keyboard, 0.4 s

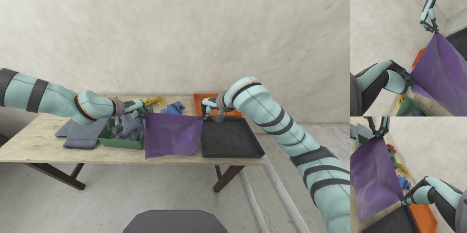R 121 336 345, -3 100 8, -47 -9 88, 0, tips 12 34 106, 15 41 105, 4 38 106. L -127 335 343, 19 95 24, -58 31 -75, 0, tips 11 -35 103, 17 -45 105, 3 -47 105. Base. Head 0 40. Camera 1429, 0 70 72, 100 0 0

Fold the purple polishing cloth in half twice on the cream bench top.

R> f28 w19 L> f27 w19
